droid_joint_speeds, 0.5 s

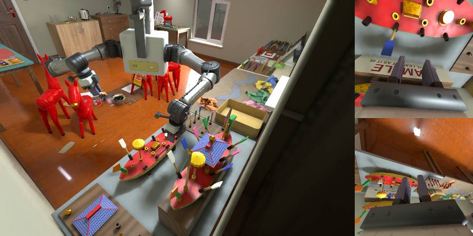R joints 79 42 -65 108 -79 100 150, 473 -157 1080, -13 24 -96, -99 -14 10, 20. L joints 93 39 -104 72 102 -79 91, 630 291 959, -4 -8 -100, -87 50 0, 41. Torso joints 323. Base. Camera 1232 347 1552, -78 -6 -62, -11 99 4

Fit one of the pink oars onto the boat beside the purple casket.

[0.00, 0.00, 0.00, 0.00, 0.00, 0.00, 0.00, 0.78, 0.11, 0.61, -0.17, 0.93, -0.40, 0.09, 0.38, 0.56, -0.001, 0.000, 0.000, 0.000]
